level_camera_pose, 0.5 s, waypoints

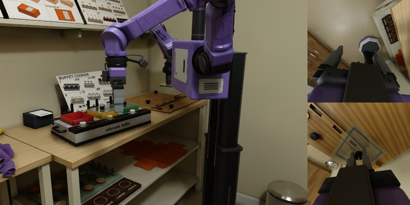R 118 312 1941, 0 100 0, -36 0 93, 23. L -115 201 793, 0 100 0, -19 0 98, 94. Base. Camera 472, 0 24 97, 100 -1 0
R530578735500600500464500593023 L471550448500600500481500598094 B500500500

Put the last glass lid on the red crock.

R491574701500600501438500578000 L471551448500600500481500598094
